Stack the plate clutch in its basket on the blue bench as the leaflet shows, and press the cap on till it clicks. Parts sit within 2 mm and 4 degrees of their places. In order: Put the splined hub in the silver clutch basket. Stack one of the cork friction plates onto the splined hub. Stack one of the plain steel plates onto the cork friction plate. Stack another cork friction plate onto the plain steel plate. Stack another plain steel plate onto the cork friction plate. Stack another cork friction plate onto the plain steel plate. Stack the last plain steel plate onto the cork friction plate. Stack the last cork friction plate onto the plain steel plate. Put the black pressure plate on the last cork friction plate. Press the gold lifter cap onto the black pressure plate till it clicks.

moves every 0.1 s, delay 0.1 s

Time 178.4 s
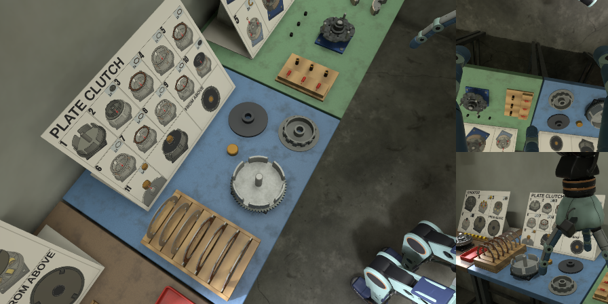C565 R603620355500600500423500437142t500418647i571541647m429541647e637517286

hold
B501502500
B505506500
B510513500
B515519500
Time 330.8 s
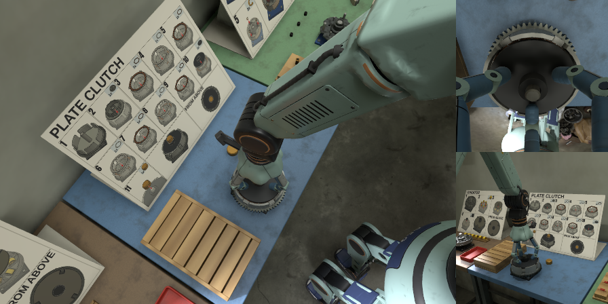C565 R507667311501600500589499546054t500464646i530517646m470517646e551533290

Rt500521493i475486489m526485489
Rt500521492i475486488m525486488
R499498500t500492504i509506504m491506504
R499494500t500488505i511507505m489507505
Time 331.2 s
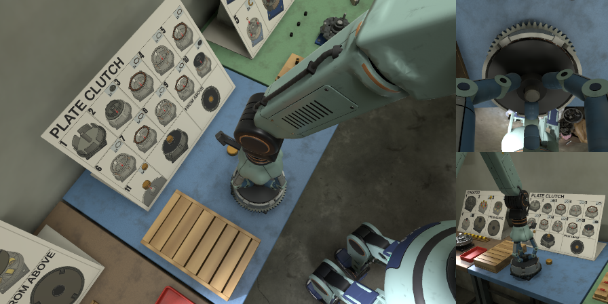C565 R507667311501600500589499546029t500477643i520511644m480511644e551533290

R500488500t500487504i512508504m487508504
R501484500t500495501i505504501m494504501
R500482502500499500500t500501500i500500499m500500499
R498482504500498500500t500503499
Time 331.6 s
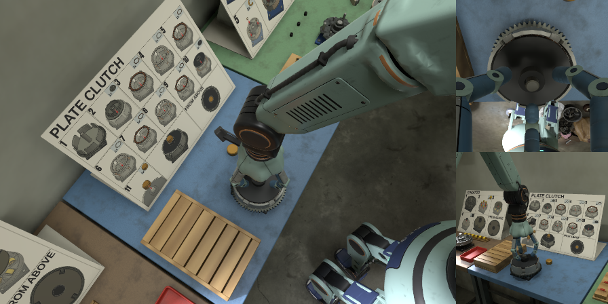C565 R507661311501600500588499547052t500466647i530517647m470517647e555530288

R495485508500495500500i498499500
R492491512500492500500i499499500m501499500
R489496515500490500500
R488498518500488500500
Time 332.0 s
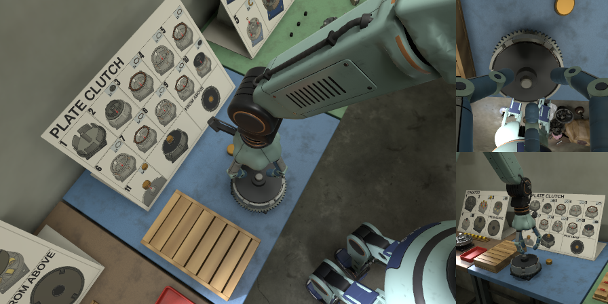C565 R504656316501600500583499556048t500468646i528516647m472516646e556529289

R487499520500488501500
R487500520500487501500
R487501521500487500500
R487500521500487500500
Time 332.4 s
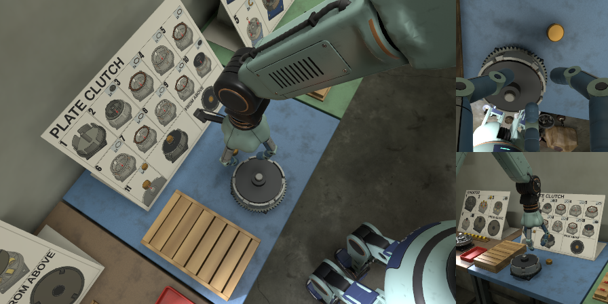C565 R499656325500600500570500571048t500468646i528516647m472516646e553533293

R487500521500487501500
R488500520501487501500
R489503517501489501500
R491508512500492500500
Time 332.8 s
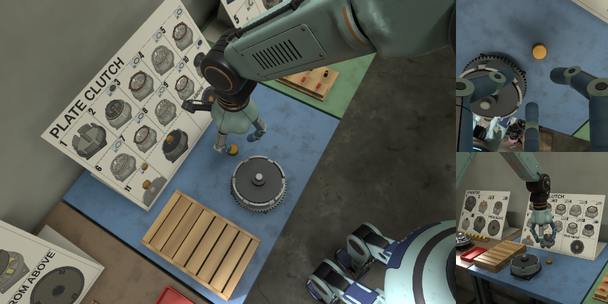C565 R494656334499600500555500583048t500468646i528516647m472516646e550538298

R494514508500495500500
R497519504500497500500
R499522502
R500523501
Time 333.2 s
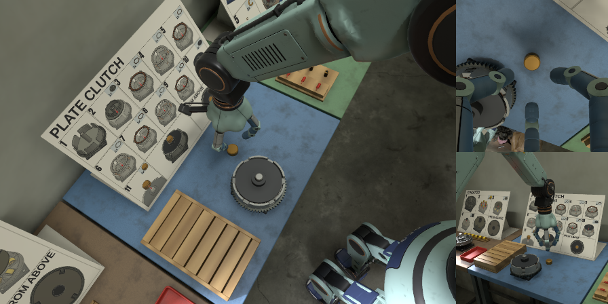C565 R492664336500600500551500586048t500468646i528516647m472516646e546543301

R500521500
R499518500
R499515500
R500511500
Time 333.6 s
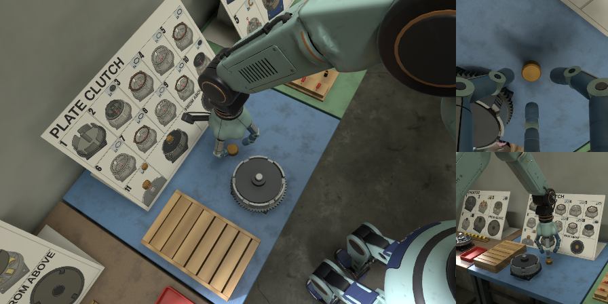C565 R492672336500600500551500586048t500468646i528516647m472516646e543548303

R500507500
R500503500
hold
hold
R500502499
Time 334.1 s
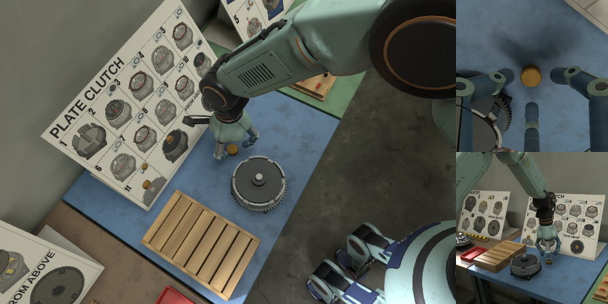C565 R492674336500600500551500586048t500468646i528516647m472516646e542549303

R500504499
R500506500
R500508500
R500510499
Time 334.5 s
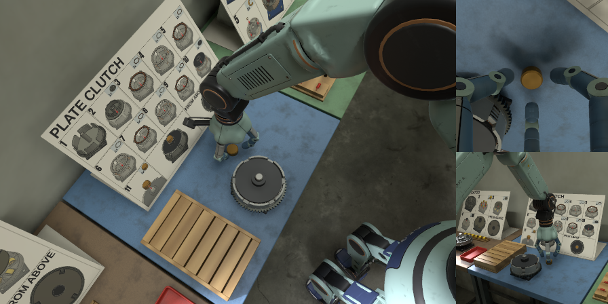C565 R492677336500600500551500586048t500468646i528516647m472516646e541550304

R501511499
R501509499
R500508500
R500506500
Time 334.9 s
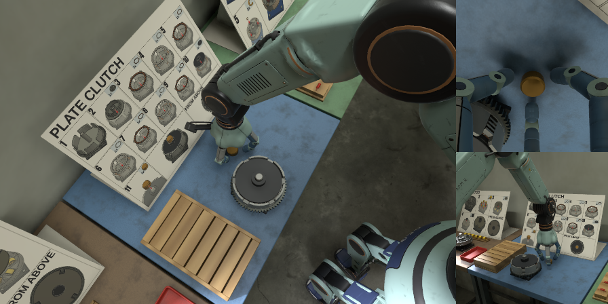C565 R492681336500600500551500586048t500468646i528516647m472516646e540552305

R500504499
R500502499
R500502499500499500500
hold
hold
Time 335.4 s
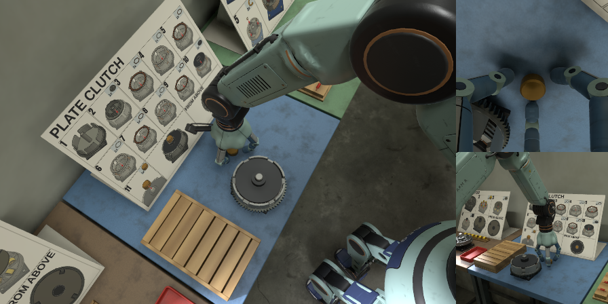C565 R492681336500600500550500586048t500468646i528516647m472516646e540553305

Rt500505500i496497500m504498500
hold
hold
Rt500505500i496498500m504498500
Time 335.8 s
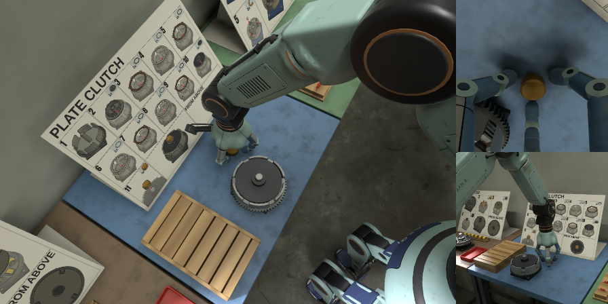C565 R492681336500600500550500586041t500473646i525515647m474515646e540553305

Ri496498500m504498500
Rt500505500i496498500m504498500
Rt500505500i496498500m504498500
Rt500505500i496497500m504498500
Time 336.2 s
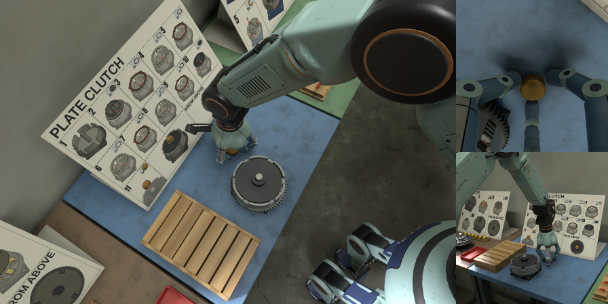C565 R492681336500600500550500586033t500479646i522513647m478513646e540553305

Rt500505500i496497500m504498500
Rt500505500i496497500m504498500
Rt500501500i496497500m504498500
Rt500504498i494496498m505497498
Rt500512494i484491492m515491492
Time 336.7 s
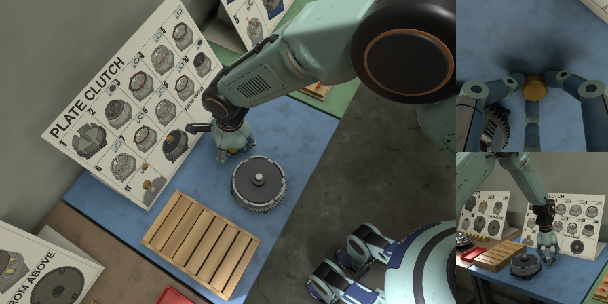C565 R492681336499600500550500586027t500482647i520512647m480512647e540553305

Rt500520489i475486484m524486485
Rt500521488i474485483m525485484
Rt500520489
Rt500519490
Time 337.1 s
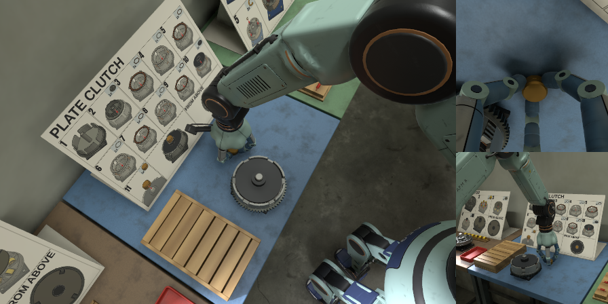C565 R492682336499600500550500586023t500484645i519511646m482511646e540553305

hold
hold
R500496500
R500491500
R499484500
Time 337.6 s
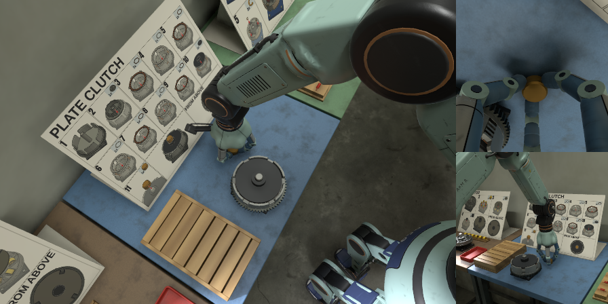C565 R492680336500600500550500586023t500484646i518510646m482510646e540552304

R499479499
R500475499500501500500
R501475498
R503475495500502499500
